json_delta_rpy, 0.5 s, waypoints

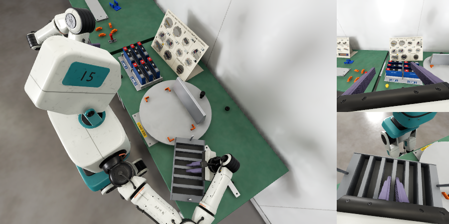R 324 -369 128, -38 33 -87, 66 75 0, 16. L 267 474 339, 90 5 -43, 9 -99 8, 128. Base. Camera 106 -384 1096, 30 31 -90, 81 -59 6

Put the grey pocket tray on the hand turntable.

{"right": {"position": {"x": 18.5, "y": 52.8, "z": 30.1}, "rotation": {"roll": 0.4, "pitch": 0.0, "yaw": -20.8}, "grip": 0.00}, "left": {"position": {"x": -0.4, "y": 0.4, "z": -0.2}}, "base": {"forward": 0.1, "left": 0.0, "turn_left": 0.0}}
